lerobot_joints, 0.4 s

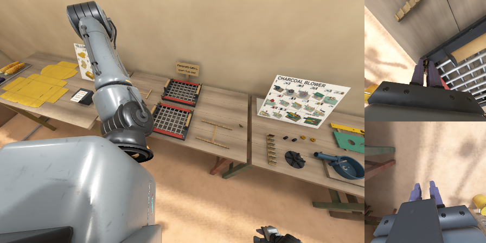R joints 59 11 -80 43 -69 -23 115, 554 -130 771, 0 0 -100, 0 -100 0, 24. L joints 37 122 -128 127 -3 -11 4, -45 512 879, 0 0 -100, 92 38 0, 13. Torso joints 488. Base. Head 85 58. Camera 166 69 1607, 5 53 -85, 100 -9 0
{"right_j1.pos": 58.6, "right_j2.pos": 10.5, "right_j3.pos": -79.6, "right_j4.pos": 42.5, "right_j5.pos": -68.6, "right_j6.pos": -23.4, "right_j7.pos": 114.7, "right_grip.pos": 25, "left_j1.pos": 36.7, "left_j2.pos": 122.2, "left_j3.pos": -128.3, "left_j4.pos": 126.8, "left_j5.pos": -2.8, "left_j6.pos": -11.4, "left_j7.pos": 3.7, "left_grip.pos": 14, "t1.pos": 487.7, "forward.pos": 0.0, "left.pos": 0.0, "turn_left.pos": 0.0, "pan.pos": 84.9, "tilt.pos": 57.9}

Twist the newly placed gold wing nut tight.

{"right_j1.pos": 58.6, "right_j2.pos": 10.5, "right_j3.pos": -79.6, "right_j4.pos": 42.4, "right_j5.pos": -68.5, "right_j6.pos": -23.3, "right_j7.pos": 114.6, "right_grip.pos": 25, "left_j1.pos": 29.8, "left_j2.pos": 119.2, "left_j3.pos": -125.3, "left_j4.pos": 126.8, "left_j5.pos": 2.0, "left_j6.pos": -11.7, "left_j7.pos": -45.4, "left_grip.pos": 0, "t1.pos": 488.1, "forward.pos": 0.0, "left.pos": 0.0, "turn_left.pos": 0.0, "pan.pos": 84.9, "tilt.pos": 58.0}
